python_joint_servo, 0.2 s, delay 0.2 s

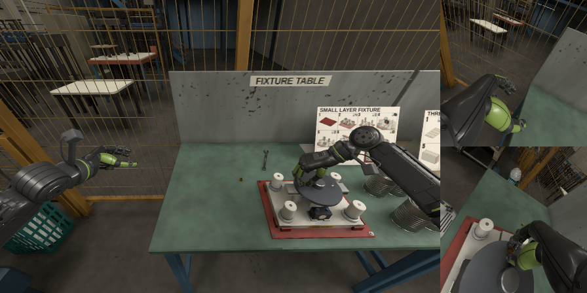R joints 56 58 -43 86 100 -84 -54, 489 -304 141, 0 -1 -100, 26 97 -1, 9, tips 15 36 124, 24 59 126, 6 60 126, -10 40 66, -21 39 60. L joints 14 63 -4 125 42 -59 100, 517 303 233, 54 -61 -57, -74 -67 1, 63, tips 15 -8 124, 24 -86 126, 6 -86 125, -10 -40 66, -21 -39 59. Torso joints 439. Base. Camera 110 0 583, 80 0 -60, 0 -100 0
right.servo_j([0.974, 1.004, -0.748, 1.503, 1.753, -1.460, -0.942])
right.gripper.move(0.009)
right.move_thumb(0.015, 0.036, 0.124)
right.move_index(0.024, 0.059, 0.126)
right.move_middle(0.006, 0.060, 0.126)
right.move_ring(-0.010, 0.040, 0.066)
right.move_little(-0.021, 0.039, 0.060)
left.servo_j([0.247, 1.099, -0.070, 2.178, 0.738, -1.027, 1.744])
left.gripper.move(0.063)
left.move_thumb(0.015, -0.008, 0.124)
left.move_index(0.024, -0.086, 0.126)
left.move_middle(0.006, -0.086, 0.125)
left.move_ring(-0.010, -0.040, 0.066)
left.move_little(-0.021, -0.039, 0.059)
torso.move(0.439)
base.move(0.000, 0.000, 0.000)

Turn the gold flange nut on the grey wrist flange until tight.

right.servo_j([0.935, 1.052, -0.736, 1.587, 1.710, -1.363, -0.780])
right.gripper.move(0.000)
right.move_thumb(0.015, 0.043, 0.123)
right.move_index(0.023, 0.055, 0.124)
right.move_middle(0.006, 0.058, 0.124)
right.move_ring(-0.010, 0.040, 0.065)
right.move_little(-0.021, 0.039, 0.059)
left.servo_j([0.241, 1.103, -0.063, 2.183, 0.739, -1.026, 1.746])
left.gripper.move(0.064)
left.move_middle(0.006, -0.085, 0.125)
